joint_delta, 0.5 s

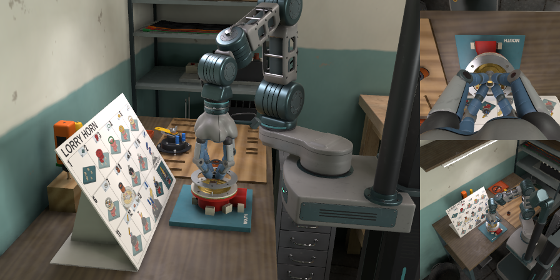R joints 34 -92 1 123 0 56 12, 359 156 113, 0 0 -100, 70 71 0, 16, tips 0 -18 158, 18 0 158, 0 18 158, -18 0 158. Torso joints 581. Base. Camera 260 1147 582, 11 -93 -36, -99 -12 2

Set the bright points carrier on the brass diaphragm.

R502500505507499487499485t500508497i490500496m500490495r510500495 B500500500
